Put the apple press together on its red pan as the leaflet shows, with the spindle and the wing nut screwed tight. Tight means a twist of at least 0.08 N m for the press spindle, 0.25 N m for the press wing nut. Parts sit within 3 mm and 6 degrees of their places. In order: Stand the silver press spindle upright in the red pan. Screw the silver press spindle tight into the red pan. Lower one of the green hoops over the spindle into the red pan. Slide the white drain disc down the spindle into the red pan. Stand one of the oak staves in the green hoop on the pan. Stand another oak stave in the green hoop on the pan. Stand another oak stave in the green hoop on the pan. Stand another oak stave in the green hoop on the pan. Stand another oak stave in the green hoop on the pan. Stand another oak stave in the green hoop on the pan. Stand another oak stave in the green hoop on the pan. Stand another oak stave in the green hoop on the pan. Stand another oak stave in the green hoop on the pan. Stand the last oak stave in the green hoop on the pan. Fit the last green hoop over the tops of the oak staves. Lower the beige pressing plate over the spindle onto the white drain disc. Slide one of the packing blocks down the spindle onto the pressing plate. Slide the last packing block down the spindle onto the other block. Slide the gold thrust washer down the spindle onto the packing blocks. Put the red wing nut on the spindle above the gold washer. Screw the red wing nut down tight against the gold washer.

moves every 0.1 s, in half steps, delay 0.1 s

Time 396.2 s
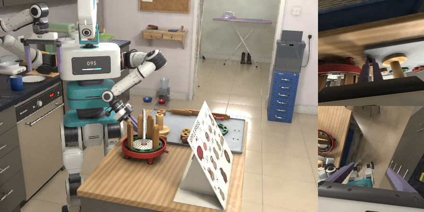C521 R372609641500600500400500508128e309572667 L485695656568570479529500596011e499603679

L499450502501498503500
L499426506501492507500
L497408510500486516500e539440546
L488400514501478528500e554440561
L481400515500470538500e560450571
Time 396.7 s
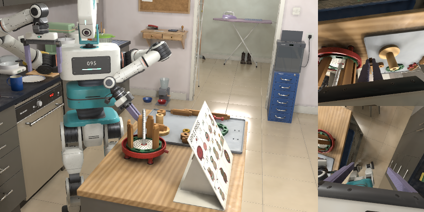C521 R372610641500600500400500508128e309572667 L485677658562577484522502597011e505593686

L475412512499466545500e554466568
L469426506496466546500
L464442499493468546500
L461454493492468545500
L461464484489468546500
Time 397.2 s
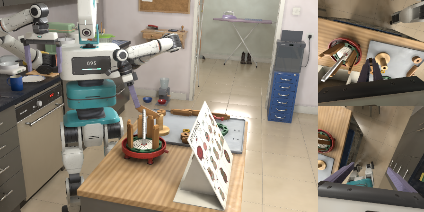C521 R372609641500600500400500508128e309573667 L476657659528596494489509599011e519585703

L462470477487468545500
L463478471485468544500
L466484466483470545500
L471488462482470547500
L476490460480470546500
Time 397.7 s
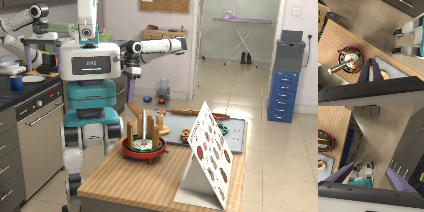C521 R372609641500600500400500508128e309572667 L466650652488598483456511589011e529591713

L484492457479472543500e533530549
L490494456478472541500e522498560
L498494458478472541500e511470567
L506490460477474538500e507466567
L511492467481478531500e504478552
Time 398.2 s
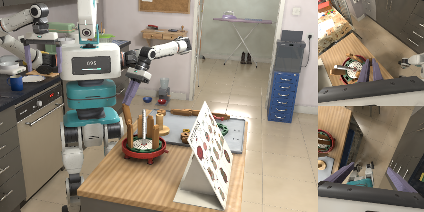C521 R372609641500600500400500508128e309572667 L464648640460581457431504572011e535593727

L511496479486484522500e502490535
L507496488492492511500e503496520
L502498496e500496504
hold
hold
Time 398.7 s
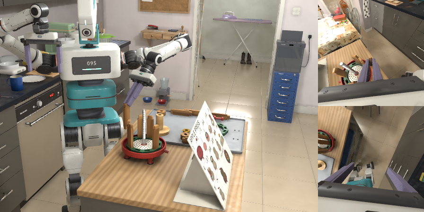C521 R372609641500600500400500508128e309572667 L465647636454571446424500565011e536590736

L509508491
L520518484
L528526477
L533528472
L529524475
